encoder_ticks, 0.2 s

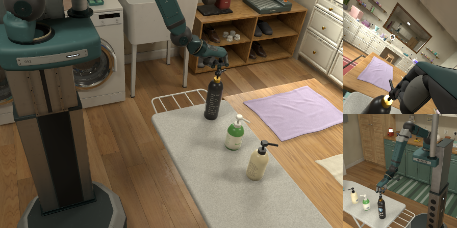R joints -81 54 100 -28 6, 150 649 1120, -2 30 -95, 24 93 29, 0, tips 21 44 80, 17 47 124, 6 43 74. Torso joints 936. Camera 1121 8 1834, -70 32 -64, 37 93 6
1132,2664,3187,1727,2120,0,21,44,80,17,47,124,6,43,74,936

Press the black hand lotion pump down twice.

1133,2697,3167,1716,2119,0,22,45,80,17,48,125,7,43,74,936
